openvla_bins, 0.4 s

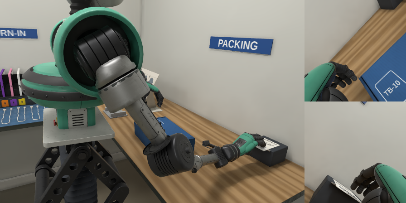R 428 195 924, 72 42 56, 51 -86 0, 34, tips 15 22 125, 21 71 126, 4 71 125, -13 72 122, -28 74 109. L -2 20 1176, -4 95 30, -96 4 -26, 73, tips 15 -3 124, 21 -91 125, 4 -91 125, -12 -91 122, -28 -93 108. Base. Camera 524, 4 -95 -30

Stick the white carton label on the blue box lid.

143 127 136 129 128 126 89 128 128 128 128 128 128 128 128 128 128 128 128 128 128 128 128 128 128 128 128 128 193 128 128 128 128 128 128 128 128 128 128 128 128 128 128 128 128 128 128
